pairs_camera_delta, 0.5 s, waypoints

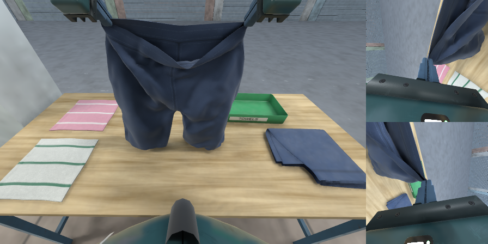R 154 -237 333, -1 -4 100, 0 -100 -4, 2. L -178 -239 335, 0 -4 100, -1 100 4, 2. Base. Head 0 42. Camera 1344, 0 -74 -67

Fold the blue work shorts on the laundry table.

R: position x=+0 y=+0 z=-1 rotation rx=+0.1 ry=+0.1 rz=+0.0 grip=+1 | L: position x=+0 y=+0 z=+0 rotation rx=+0.1 ry=-0.2 rz=+0.0 grip=-2 | base forward=+0 left=+0 turn_left=+0.0
